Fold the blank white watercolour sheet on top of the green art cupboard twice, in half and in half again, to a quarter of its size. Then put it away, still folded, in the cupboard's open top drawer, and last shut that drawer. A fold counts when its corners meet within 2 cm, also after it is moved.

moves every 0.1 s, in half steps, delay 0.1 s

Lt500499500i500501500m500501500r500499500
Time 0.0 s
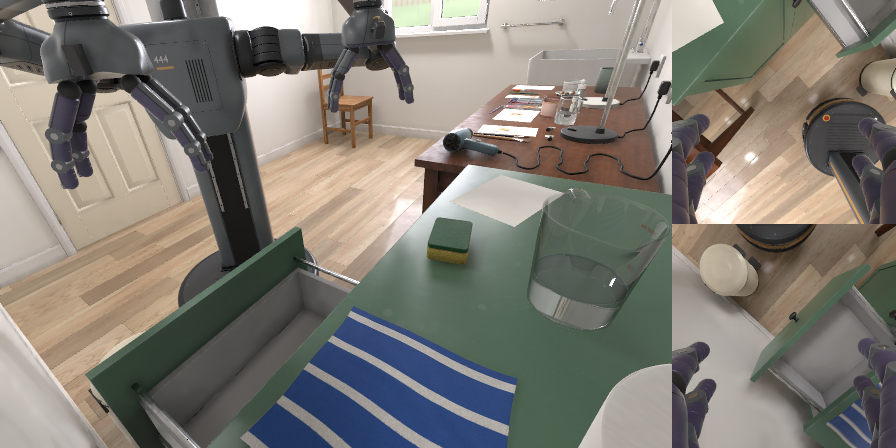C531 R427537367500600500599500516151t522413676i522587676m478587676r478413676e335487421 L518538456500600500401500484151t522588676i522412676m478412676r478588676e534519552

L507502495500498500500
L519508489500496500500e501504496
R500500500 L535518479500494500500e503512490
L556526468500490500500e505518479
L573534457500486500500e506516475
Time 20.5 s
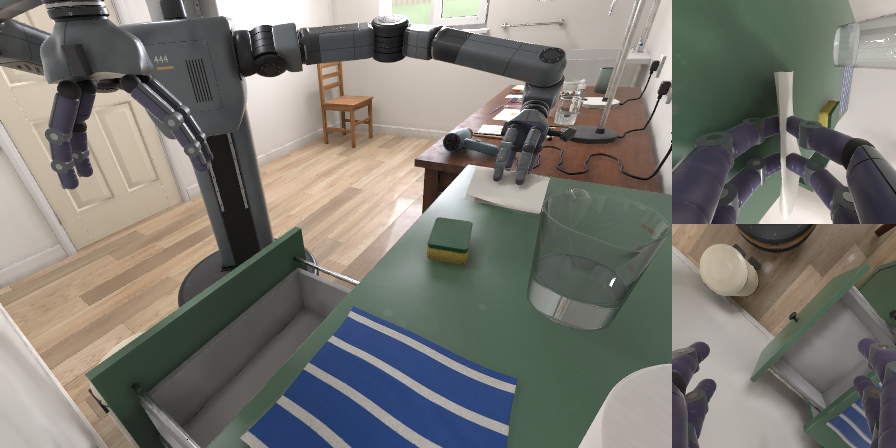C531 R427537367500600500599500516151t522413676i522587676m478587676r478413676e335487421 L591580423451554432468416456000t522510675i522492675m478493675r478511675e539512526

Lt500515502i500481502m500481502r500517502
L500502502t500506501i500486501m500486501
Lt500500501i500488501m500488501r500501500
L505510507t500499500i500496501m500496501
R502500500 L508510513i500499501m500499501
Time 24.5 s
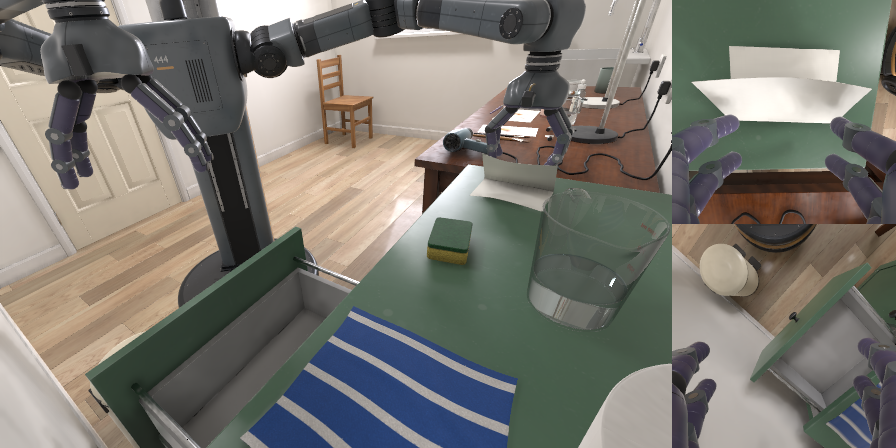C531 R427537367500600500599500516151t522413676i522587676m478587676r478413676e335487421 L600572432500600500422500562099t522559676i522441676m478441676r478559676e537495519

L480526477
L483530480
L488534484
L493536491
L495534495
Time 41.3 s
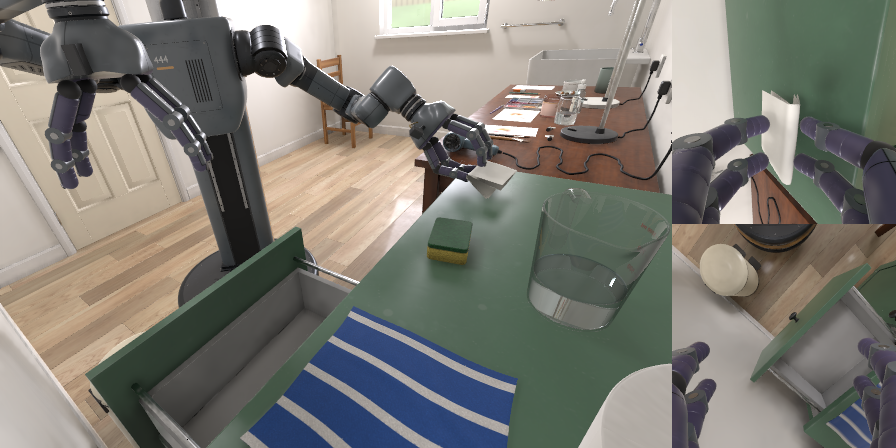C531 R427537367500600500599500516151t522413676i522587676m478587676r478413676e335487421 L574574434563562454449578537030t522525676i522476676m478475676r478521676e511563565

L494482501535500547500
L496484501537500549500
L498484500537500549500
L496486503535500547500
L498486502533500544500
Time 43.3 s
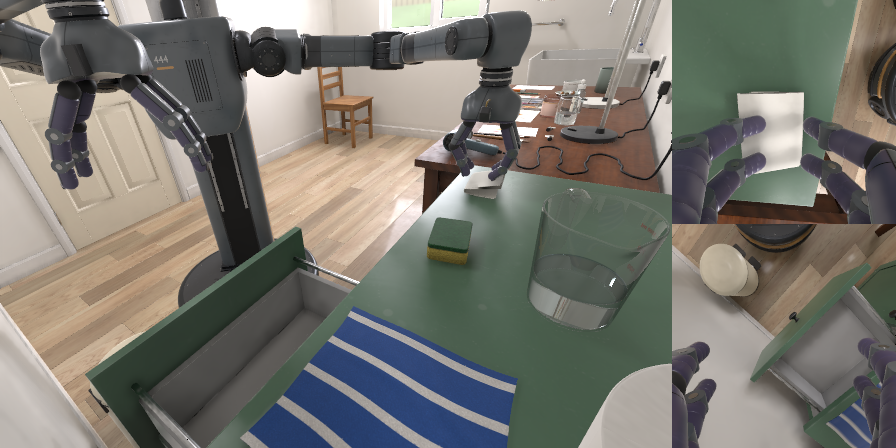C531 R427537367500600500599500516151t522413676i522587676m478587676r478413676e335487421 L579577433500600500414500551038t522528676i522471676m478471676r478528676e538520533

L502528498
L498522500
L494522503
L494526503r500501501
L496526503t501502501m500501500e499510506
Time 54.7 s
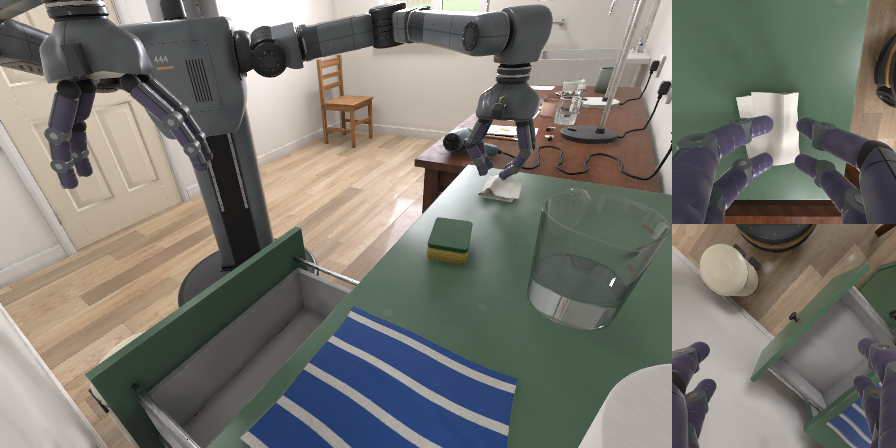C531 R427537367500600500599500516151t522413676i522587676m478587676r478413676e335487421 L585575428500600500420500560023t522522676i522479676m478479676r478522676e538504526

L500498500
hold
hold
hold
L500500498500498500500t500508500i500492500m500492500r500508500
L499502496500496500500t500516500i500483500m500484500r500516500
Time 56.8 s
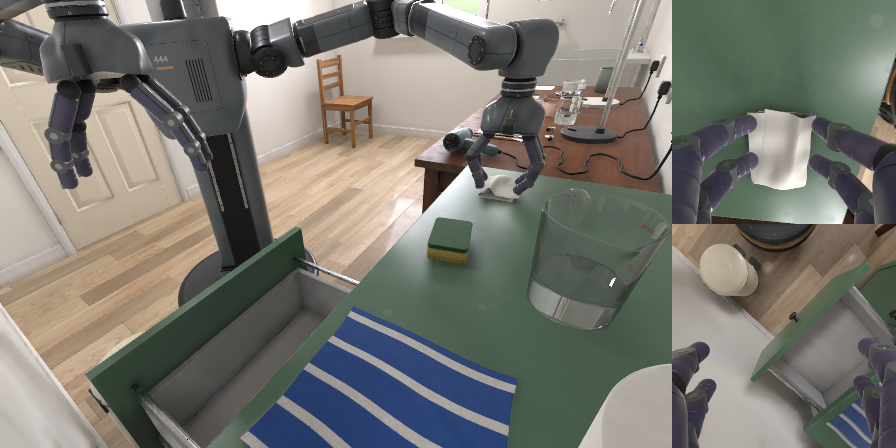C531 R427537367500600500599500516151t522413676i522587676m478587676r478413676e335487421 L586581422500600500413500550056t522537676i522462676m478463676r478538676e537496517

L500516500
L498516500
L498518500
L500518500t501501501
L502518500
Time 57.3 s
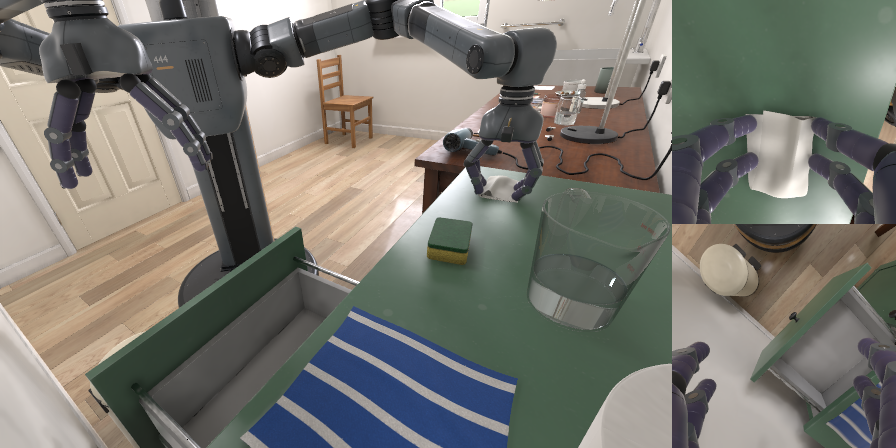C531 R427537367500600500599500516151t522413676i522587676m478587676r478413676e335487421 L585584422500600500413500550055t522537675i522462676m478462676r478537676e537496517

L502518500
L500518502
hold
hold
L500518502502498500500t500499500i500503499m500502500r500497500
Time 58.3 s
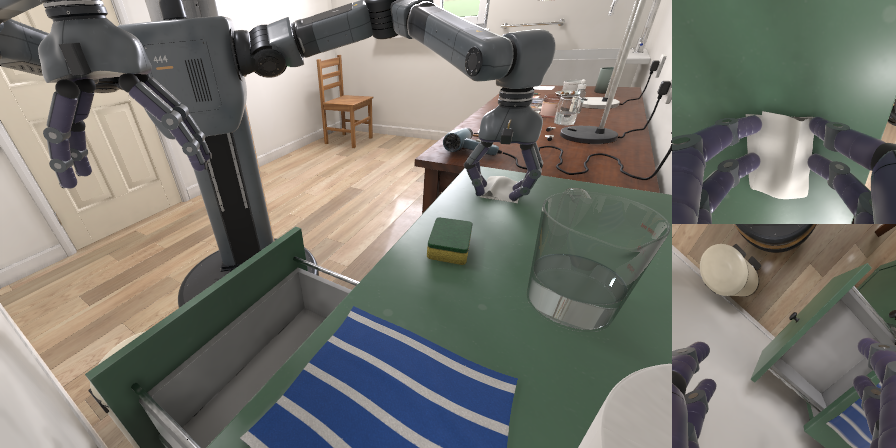C531 R426537367500600500599500516151t522413676i522587676m478587676r478413676e335487421 L585585422501600500413501549046t522534675i522469675m478466675r478536675e537496516

Lt500496499i500501500m500508499r500491499
Lt500497500i500499501m500506500r500493500
Lt500498500i500497501m500505500r500495500
L502500500t500500501i500495501m500503500r500497500
L502496500t500508501i500487502m500495501r500505501
L502486502t500517500i500479501m500484500r500516500
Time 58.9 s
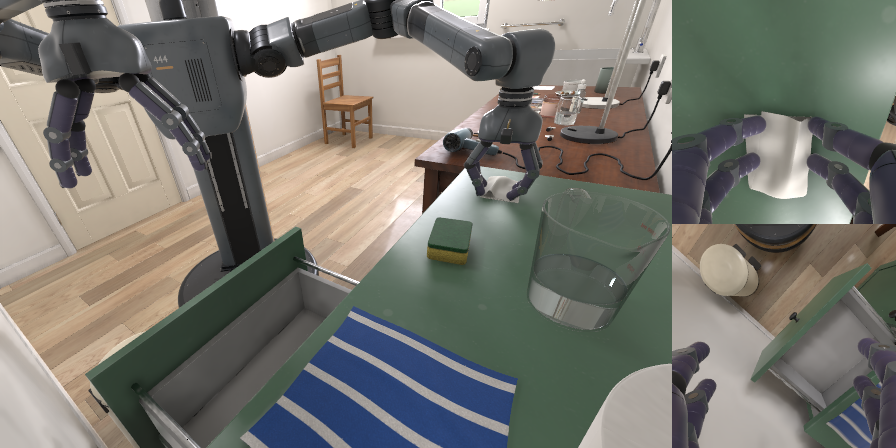C531 R427537367500600500599500516151t522413676i522587676m478587676r478413676e335488421 L585584422501600500413500549043t522533676i522471675m478466676r478534676e537496516

L499464504t500519499i500479500m500480500r500519500
L501456504498502500500t500513500i500484500m500484500
L505470507500504500500t500506500i500492500m500492500
L509486509500504500500i500497500r500503500
L509492509500504500500
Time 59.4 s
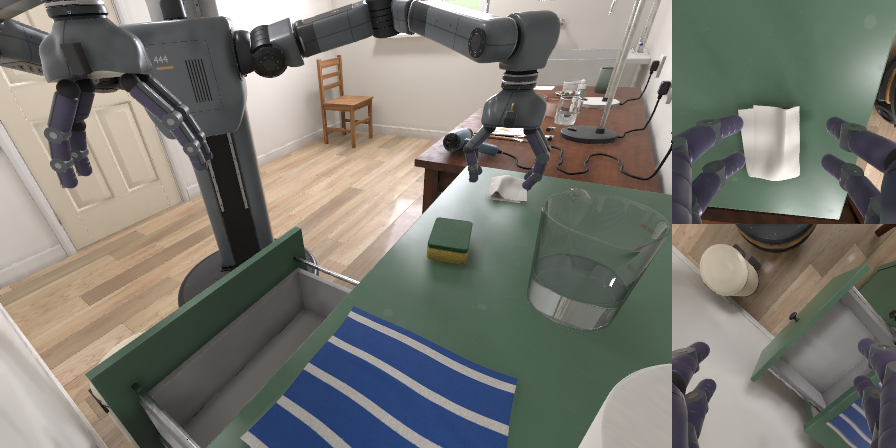C531 R427537367500600500599500516151t522413676i522587676m478587676r478413676e335487421 L586577423500600500414500550087t522553676i522447676m478447676r478552676e537496518

L507492509500504500500
L507490509500504500500
L507490507500504500500
L505494505
L503498504502502500500
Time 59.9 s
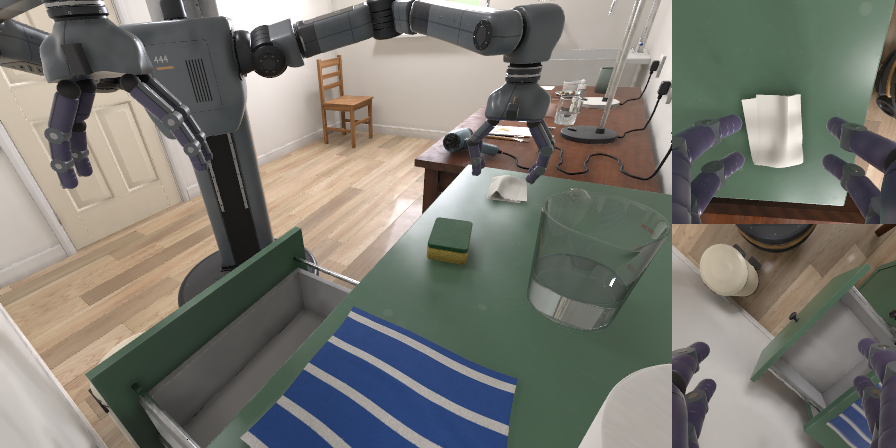C531 R427537367500600500599500516151t522413676i522587676m478587676r478413676e335487421 L589575425500600499416500554088t522553676i522446676m478446676r478553676e537497521

hold
L500498500
hold
hold
L504504497500496498500
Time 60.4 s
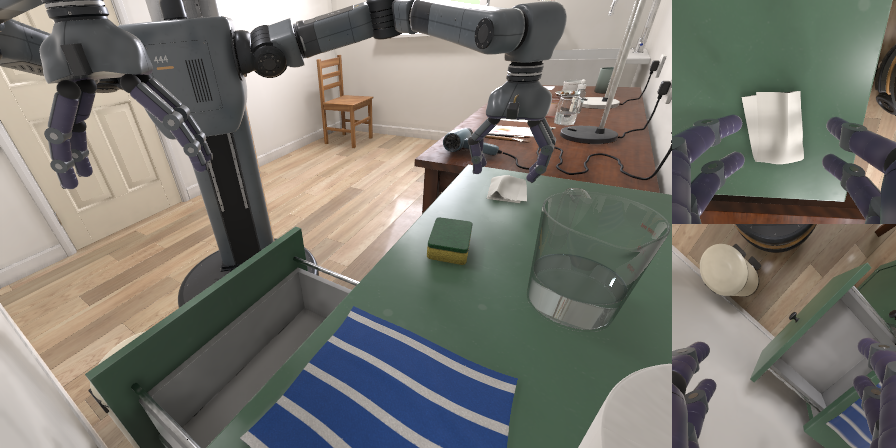C531 R427537367500600500599500516151t522413676i522587676m478587676r478413676e335487421 L589574426500600500416500555088t522553676i522446676m478446676r478553676e537497520

L506510497498492498500
L507518495498488498500
L509526495498486498500
L508528497500490498500
L502528500
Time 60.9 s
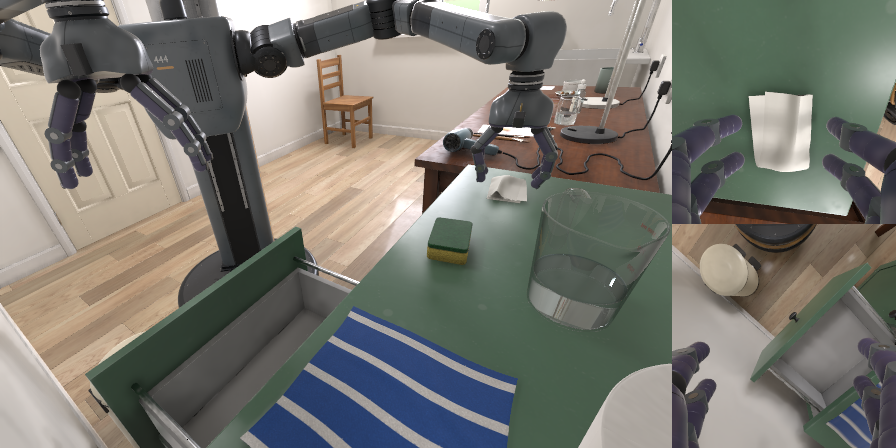C531 R427537367500600500599500516151t522413676i522587676m478587676r478413676e335487421 L591579425502600499411502546088t522553676i522446676m478446676r478553676e537496519

L498522500
L498518500
L500512500
L500506500
hold
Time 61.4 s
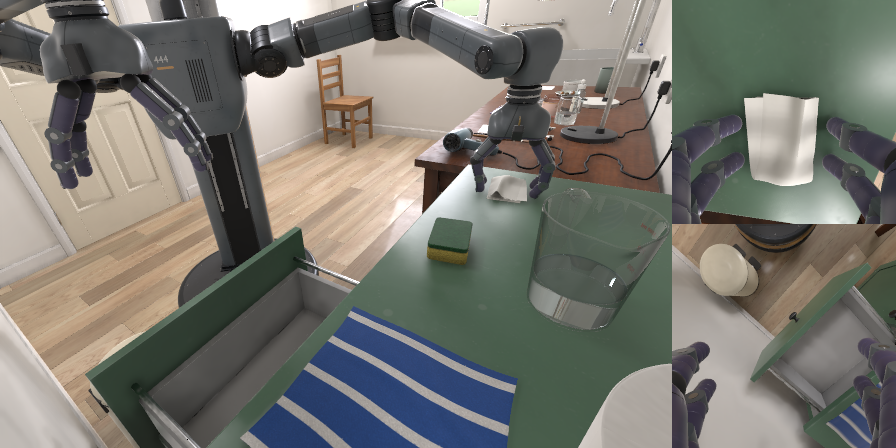C531 R427537367500600500599500516151t522413676i522587676m478587676r478413676e335487421 L591584425502600499411502546088t522553676i522446676m478446676r478553676e537497517

hold
L500500500t500491500i500511500m500511500r500491500
Li500513500m500513500
Li500512500r500487500
Li500509500r500487499
Li500506500r500488499
Lr500492499
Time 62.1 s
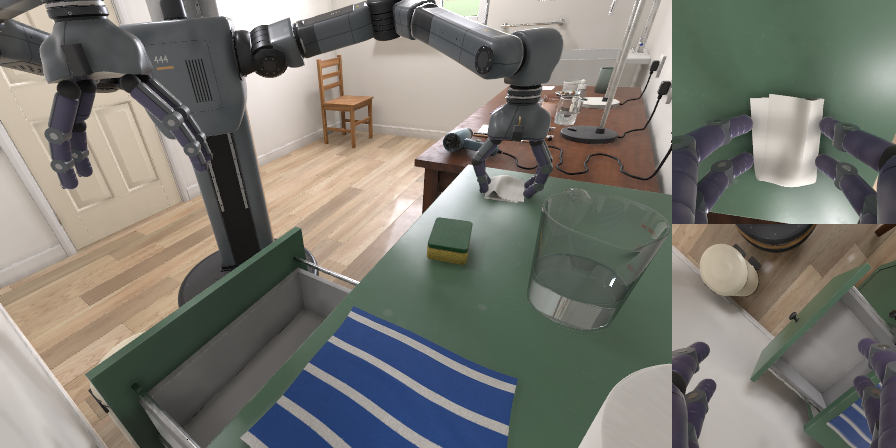C531 R427537367500600500599500516151t522413676i522587676m478587676r478413676e335487421 L591584425502600499411502546067t522545676i522459676m478457676r478544676e537497517

Lr500499500
Lr500502500
Lr500502500
Lr500502500
hold
hold
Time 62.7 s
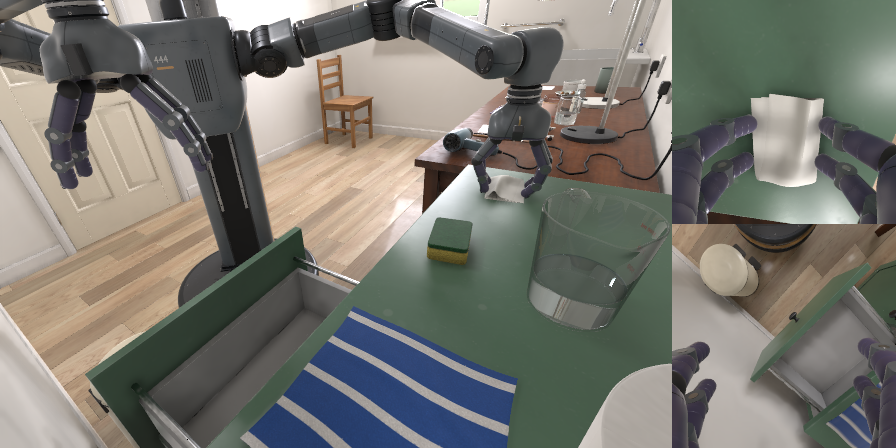C531 R427537367500600500599500516151t522413676i522587676m478587676r478413676e335487421 L591584425502600499411502546063t522545676i522462676m478457676r478544676e537497517

L498508500502498498500
L498512498504498497500
L500512498
L500512500r500500501
Lt500501501
Lt500502501i500501500
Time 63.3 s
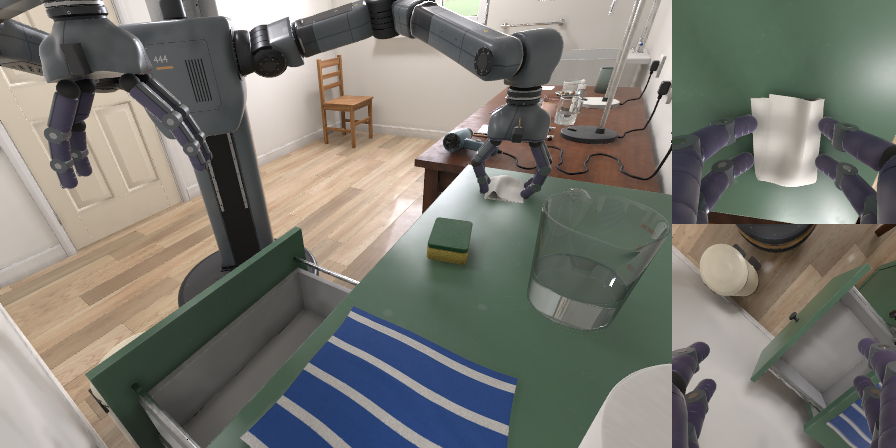C531 R427537367500600500599500516151t522413676i522587676m478587676r478413676e335487421 L591584424502600501411502545062t522544676i522463676m478457676r478545676e537496516

Li500511500m500506500r500500502
hold
Lt500503501i500511500r500500501
Lt500501500i500512498
Lt500499500i500513498
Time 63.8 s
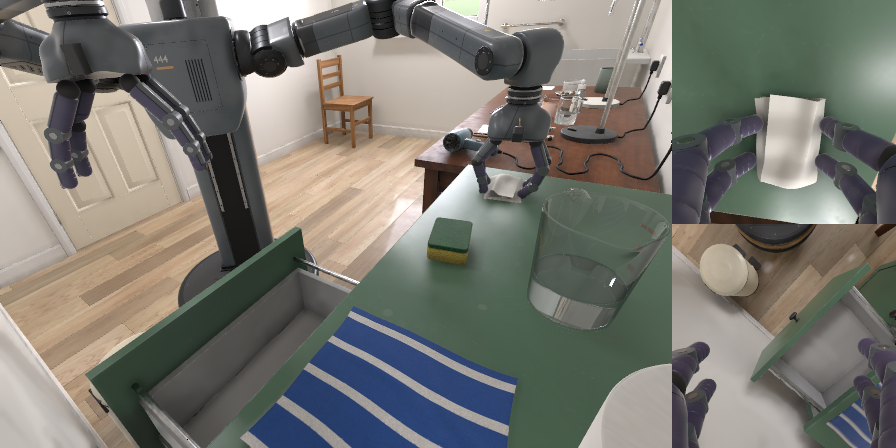C531 R427537367500600500599500516151t522413676i522587676m478587676r478413676e335487421 L591584424502600501411502545058t522546677i522469677m478461676r478545677e536496515

Lt500498499r500499499
Lt500497499i500510498
hold
Lt500497500
Lt500496500r500497500
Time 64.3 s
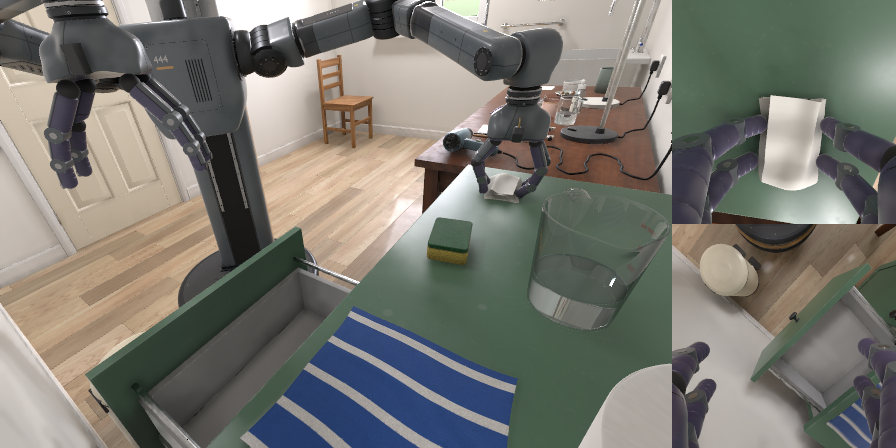C531 R427537367500600500599500516151t522413676i522587676m478587676r478413676e335487421 L591584424503600501411502545054t522546676i522473677m478462676r478546676e537496516

Lt500495501r500496501
Lt500493501r500495501
Lt500492501r500494501
Lt500492500
hold
Lt500497499i500489499m500496499r500497499
L504510499i500482498m500495499
L504508499t500496498i500480498m500495499r500497499
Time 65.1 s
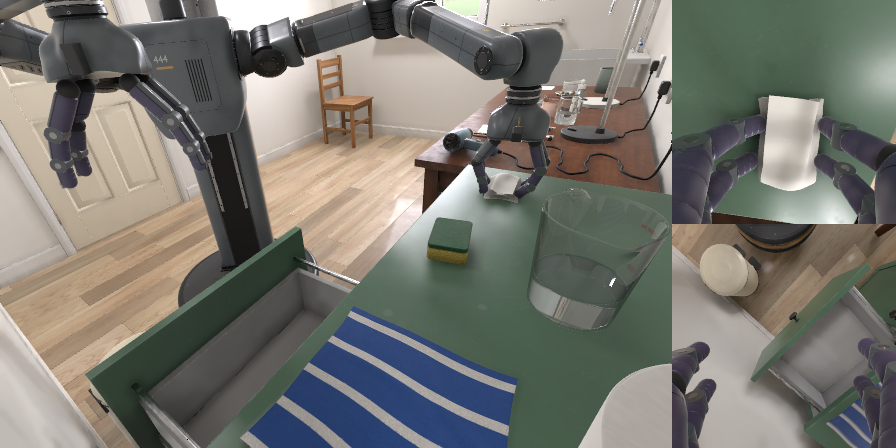C531 R427537367500600500599500516151t522413676i522587676m478587676r478413676e335487421 L591584424502600501411501546052t522544677i522473677m478462676r478544677e537496516

L504502499t500496499i500485499
L502498502t500498500i500497500
L500496502i500506500m500502500
L500496500t500501500m500503500r500499500
L500492500500504500500i500507500
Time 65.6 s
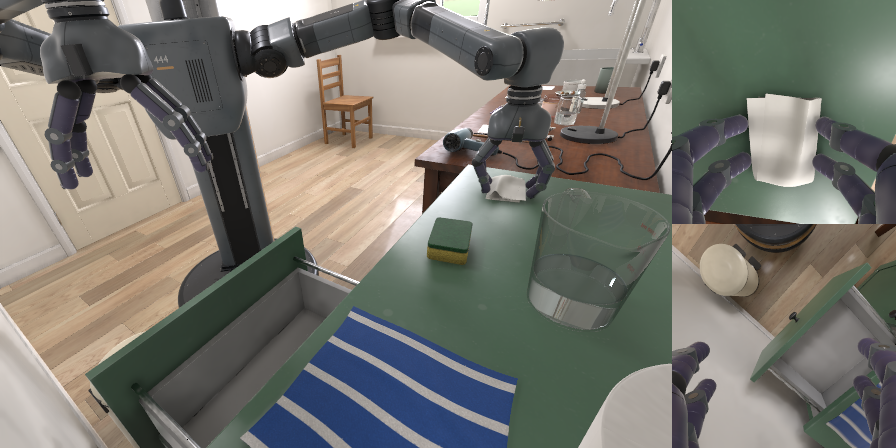C531 R427537367500600500599500516151t522413676i522587676m478587676r478413676e335488421 L591584424503600501411502545068t522542676i522454675m478455675r478542676e537496516

L500484500500506500500
L500470500498508502500t500499500
L500458500499506504500m500501500
L498466502499488504500i500498500
L496480501500466502500
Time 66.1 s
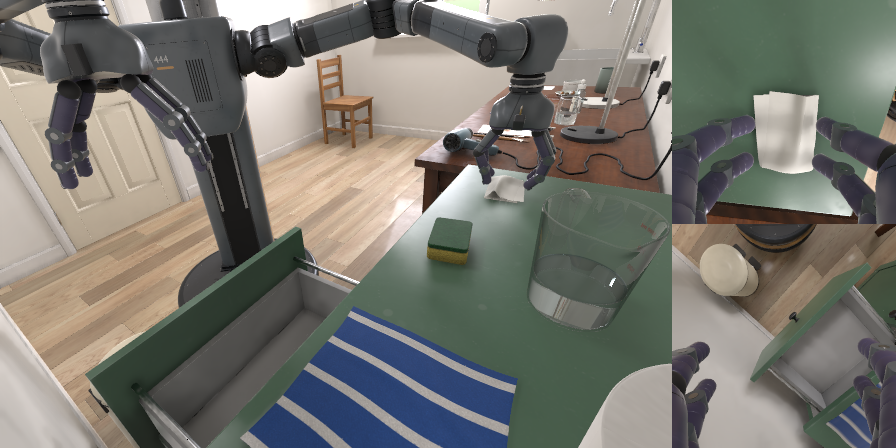C531 R427537367500600500599500516151t522413676i522587676m478587676r478413676e335487421 L591579424501600500413501549062t522542676i522460675m478457676r478541676e537495517

L496492503500450500500
L498496500500444500500
L496498503500442500500
L496496503500442500500
L496496503500442500500
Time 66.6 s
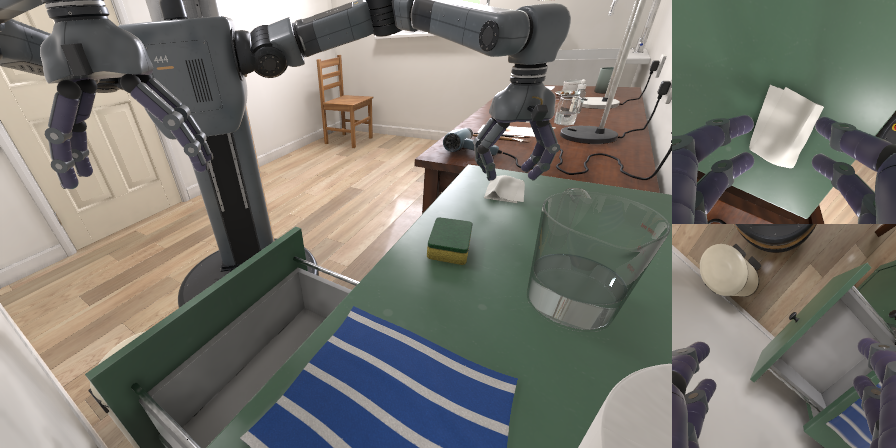C531 R427537367500600500599500516151t522413676i522587676m478587676r478413676e335487421 L591575425500600500401500512064t522541676i522459675m478458676r478541676e536494518

L496496501500442500500
L494496501500442500500
L494498503500442500500
L496498503500442500500
L498496502500442500500
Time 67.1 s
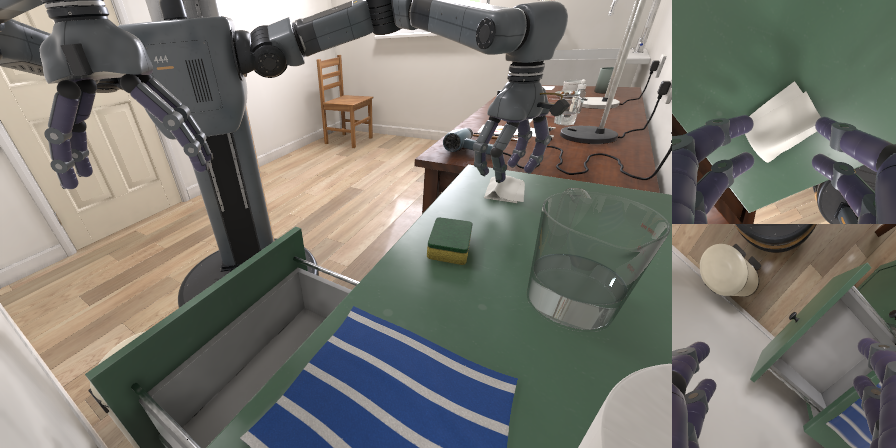C531 R427537367500600500599500516151t522413676i522587676m478587676r478413676e335487421 L589574425500600500412500453064t522541676i522459675m478458676r478541676e536493519

L496496501500442500500
L496496503500444500500
L498496502500454500500
L498498500500466500500
L498500500500482500500
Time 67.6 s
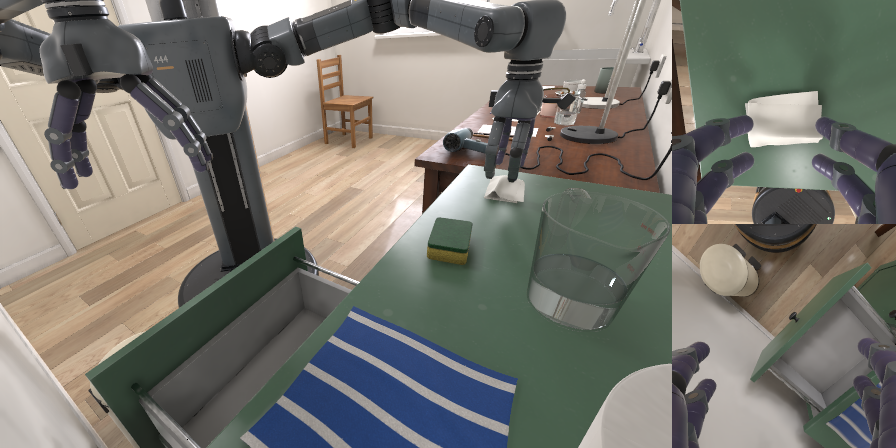C531 R427537367500600500599500516151t522413676i522587676m478587676r478413676e335487421 L589573426500600500447500415064t522541676i522459675m478458676r478541676e536492520

hold
hold
L504504501502502500500
L510508503504504497500
L517514504504504497500
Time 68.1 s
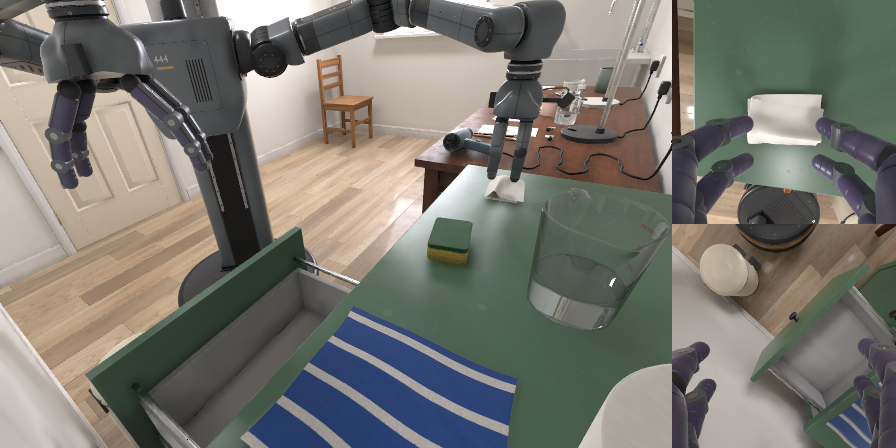C531 R427537367500600500599500516151t522413676i522587676m478587676r478413676e335487421 L589574426500600501454501411064t522541676i522459675m478458676r478541676e536492519

L519520503506504497500
L514520502504504497500
L508518501
L504514499
L502512500
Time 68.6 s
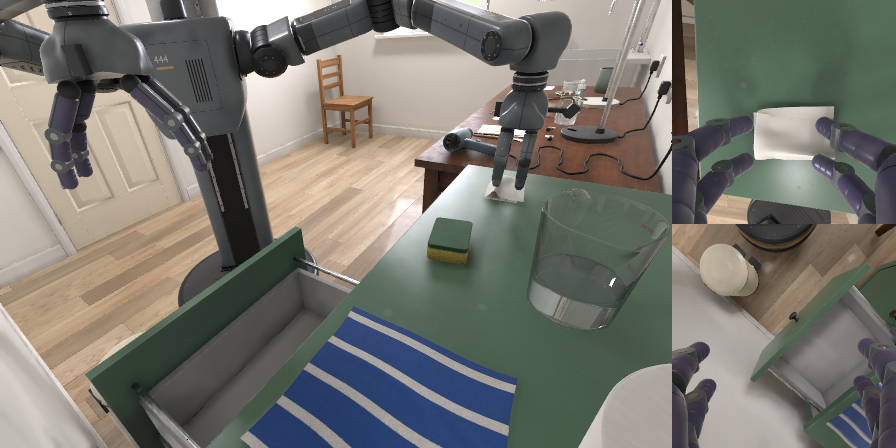C531 R427537367500600500599500516151t522413676i522587676m478587676r478413676e335487421 L593578427502600504451505413064t522541676i522459675m478458676r478541676e535491515

Lr500501500
Li500500501r500501501
L500496500
L496486501
L488478500498500500500
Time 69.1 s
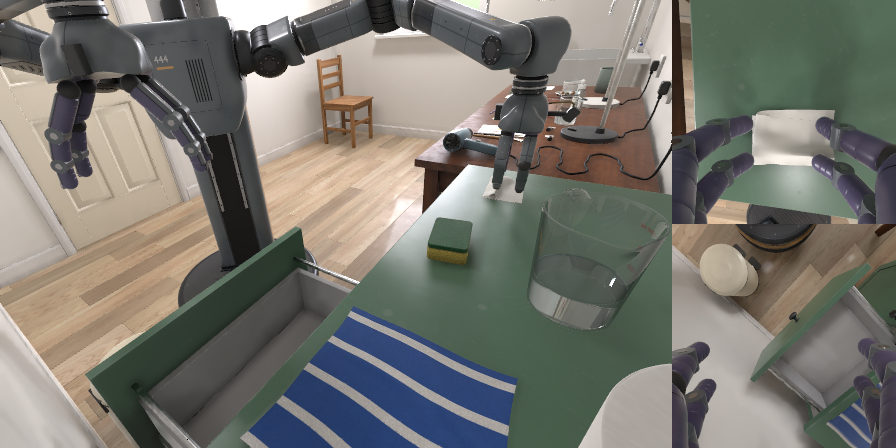C531 R427537367500600500599500516151t522413676i522587676m478587676r478413676e335487421 L593580427502600504451504413064t522541676i522458676m478458676r478541676e535492514

L482474499496500503500
L482478499494500503500
L484484498494500503500
L490492497
hold
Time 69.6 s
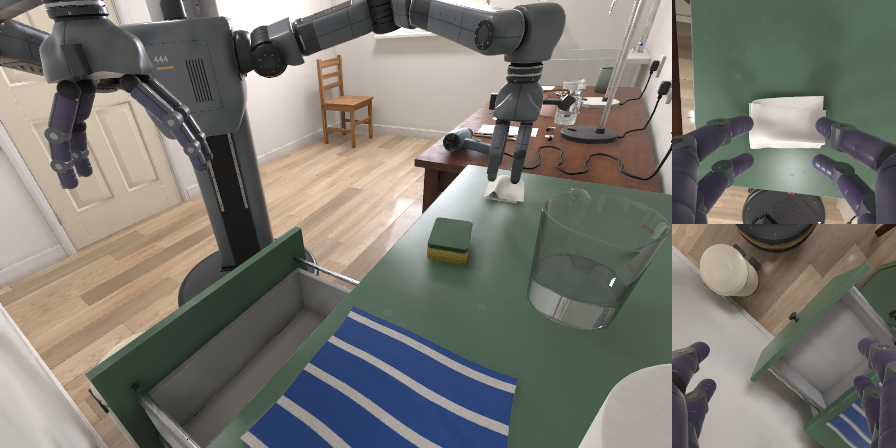C531 R427537367500600500599500516151t522413676i522587676m478587676r478413676e335488421 L589575426501600500451501413064t522541676i522458676m478458676r478542676e536493520

L500500500
hold
hold
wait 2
L500500502
hold
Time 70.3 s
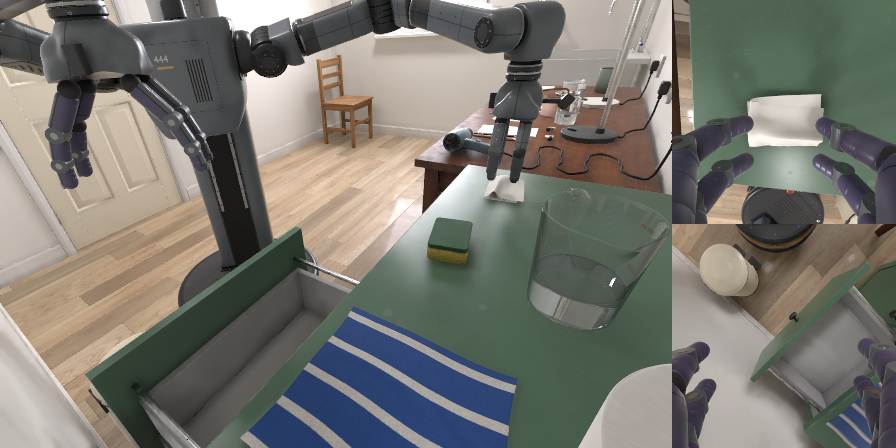C531 R427537367500600500599500516151t522413676i522587676m478587676r478413676e335487421 L589574426500600500451500413064t522541676i522458676m478458676r478542676e536493520

hold
hold
L504504497504500497500
L509510495509500495500
L509518493509498495500
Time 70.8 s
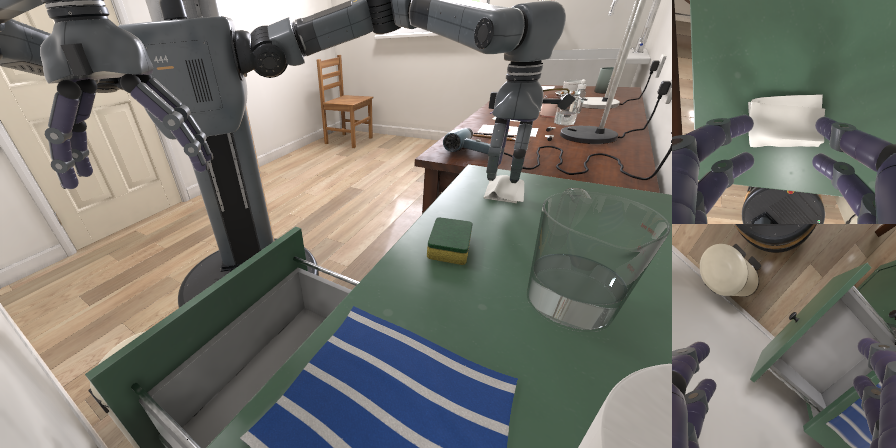C531 R427537367500600500599500516151t522413676i522587676m478587676r478413676e335487421 L589574426501600501451501413064t522541676i522458676m478458676r478542676e536492519

L507520493507498495500
L508520497
L506516497
L504512499500500500500
L502508500
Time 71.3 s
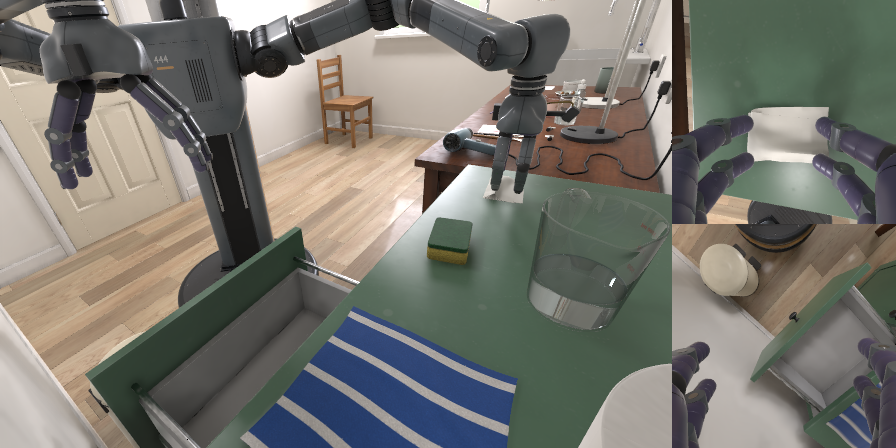C531 R427537367500600500599500516151t522413676i522587676m478587676r478413676e335487421 L592579425504600507452508413064t522541676i522458676m478458676r478542676e535490511

L500502500r500499499
L498492502
L493490507493500495500e510516543
L489490510487500492500e519548578
L487494510484502490500e520574584
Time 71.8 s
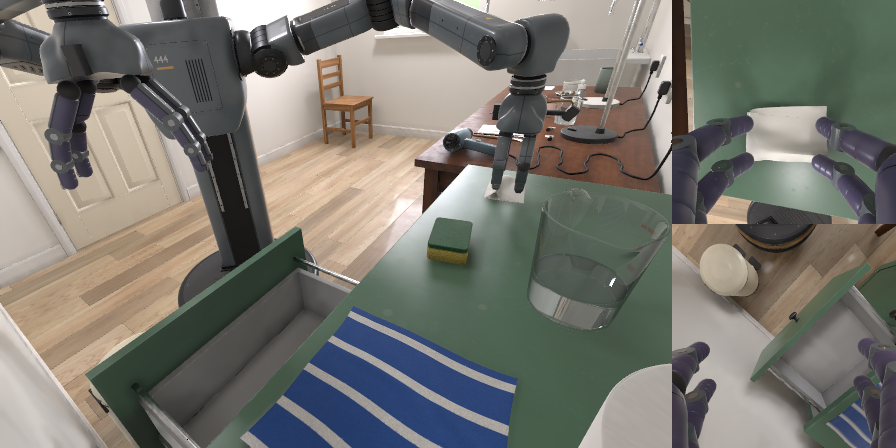C531 R427537366500600500599500516151t522413676i522587676m478587676r478413676e335488421 L591579425505600505452507412064t522541676i522458676m478458676r478541675e535491515

L487504506487502492500e515592564
L486512502489502492500
L492516501493500493500
L496518501r500501501
L498520502
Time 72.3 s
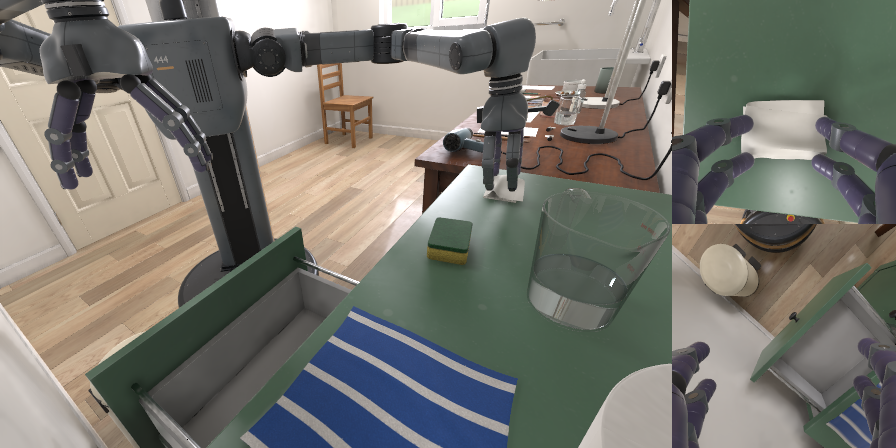C531 R427537367500600500599500516151t522413676i522587676m478587676r478413676e335488421 L589580426513599493452500412064t522541676i522458676m478458676r478541675e538517531

L498522500
L500524500
L500528500m500501501
hold
L498518502
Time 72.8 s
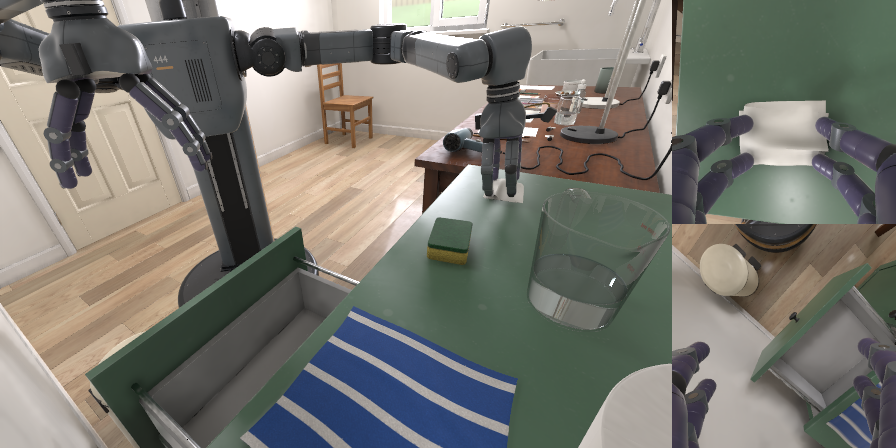C531 R427537367500600500599500516151t522413676i522587676m478587676r478413676e335488421 L589583426514599493452501412064t522541676i522458676m478458675r478541676e539515531

L498508502
L500492500m500501502
L500476500501500504500
L502464500503500510500m500501501e499430482
L502460502508500515500e495396464
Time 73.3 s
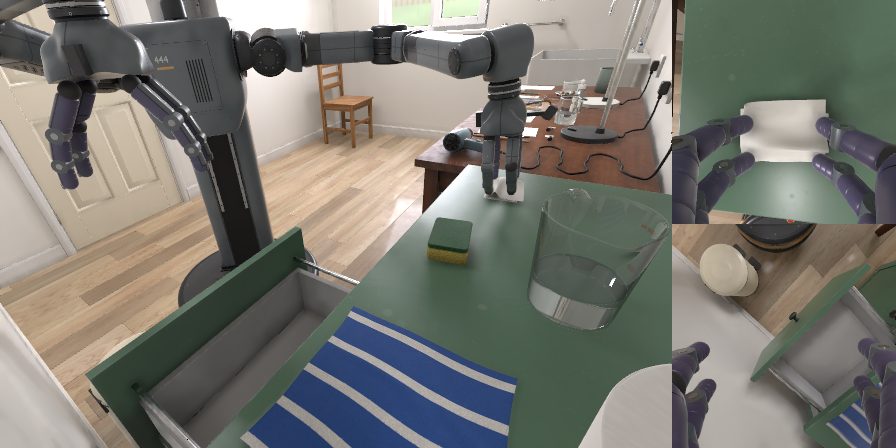C531 R427537367500600500599500516151t522413676i522587676m478587676r478413676e335488421 L589581426512599494452500412064t522541676i522458676m478458677r478542676e539515531

L502464500511500519500m500500499e490404445
L499478496508500515500e489442455
Le495478480
hold
hold
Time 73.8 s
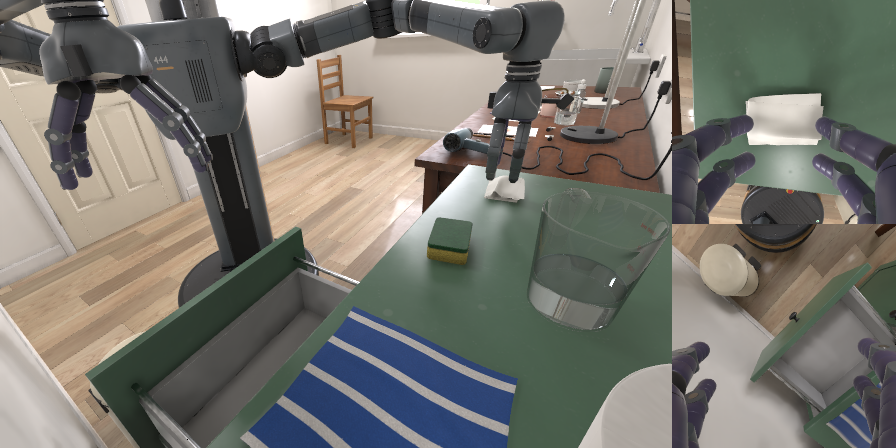C531 R427537366500600500599500516151t522413676i522587676m478587676r478413676e335488421 L589574426500600500452500412064t522541676i522459676m478459676r478542676e537496521

L500500502500502500500t500501501i500499500m500499500
L500500500500512500500t500502501i500498500m500497500r500502500
L502500502500526498500t500502500
L503502504500542498500m500498500
L503502504500554498500
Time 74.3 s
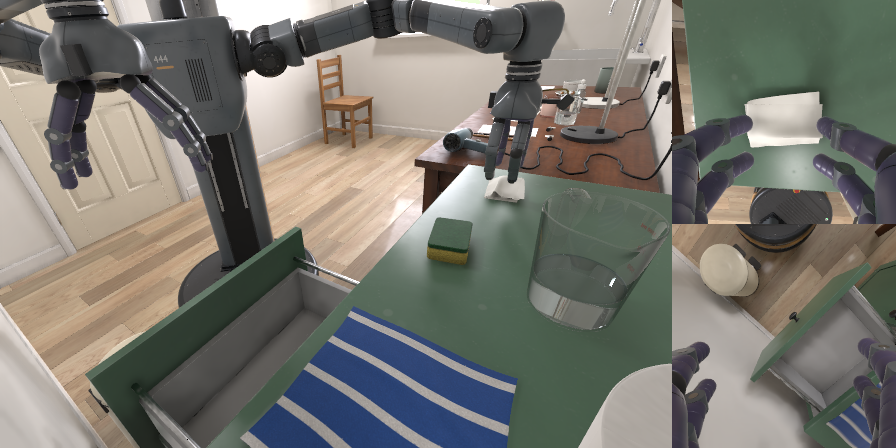C531 R427537367500600500599500516151t522413676i522587676m478587676r478413676e335487421 L589574426501600500443500418066t522543676i522457676m478457676r478543676e537496522

L503502504502558498500
L505504503502558498500
L505504503500558498500
L505502505500560498500
L505502505502560498500
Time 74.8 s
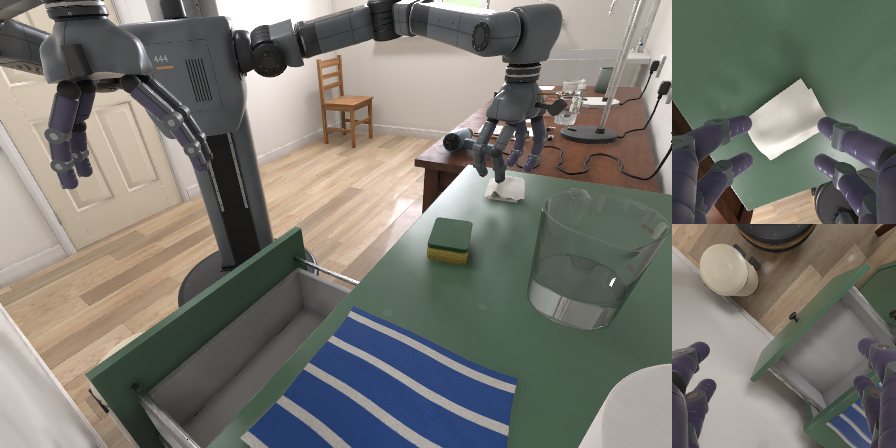C531 R427537367500600500599500516151t522413676i522587676m478587676r478413676e335487421 L590575427502600500409502459067t522544676i522457676m478456676r478544676e538499523

L503504504502558498500
L503504504500558498500
L505502505500558498500
L505502505502558498500
L503506506502556498500
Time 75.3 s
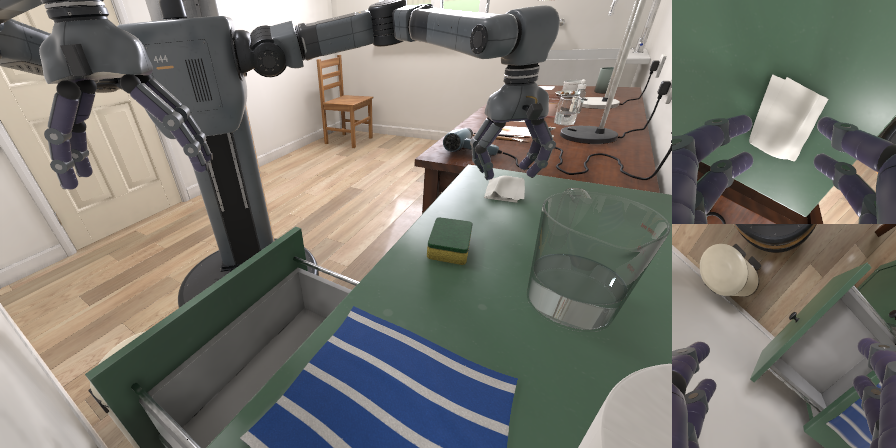C531 R427537367500600500599500516151t522413676i522587676m478587676r478413676e335487421 L591576429504600498401504514067t522544676i522457676m478456676r478544676e538502526

L503512504500542498500
L502522502500528498500
L500526502
L500526500
L500522498500500500500
